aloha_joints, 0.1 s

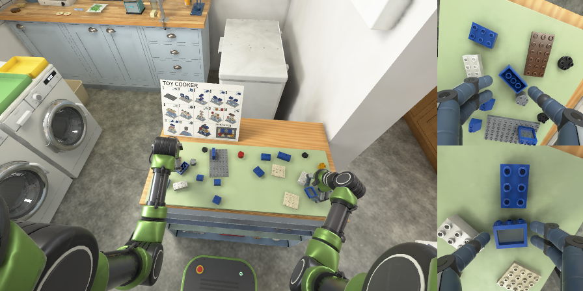R joints 31 1 93 33 -70 122, 480 -390 35, 0 0 -100, -92 -38 0, 58, tips 0 -38 146, 12 37 147, -12 37 146. L joints 0 1 105 -9 -66 -166, 535 237 107, 0 0 -100, 97 23 0, 50, tips 0 34 146, 12 -33 147, -12 -33 146. Torso joints 788. Base. Camera 104 6 902, 56 5 -83, 9 -100 0
[0.001, 0.016, 1.828, -0.158, -1.159, -2.900, 0.40, 0.000, 0.034, 0.146, 0.012, -0.033, 0.147, -0.012, -0.033, 0.146, 0.534, 0.013, 1.621, 0.582, -1.228, 2.130, 0.46, 0.000, -0.038, 0.146, 0.012, 0.037, 0.147, -0.012, 0.037, 0.146, 0.788, 0.000, 0.000, 0.000]

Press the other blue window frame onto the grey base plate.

[0.001, 0.016, 1.828, -0.158, -1.159, -2.900, 0.40, 0.000, 0.034, 0.145, 0.012, -0.033, 0.147, -0.012, -0.033, 0.146, 0.536, 0.012, 1.608, 0.585, -1.217, 2.120, 0.46, 0.000, -0.039, 0.146, 0.012, 0.037, 0.147, -0.012, 0.037, 0.146, 0.788, 0.000, 0.000, 0.000]
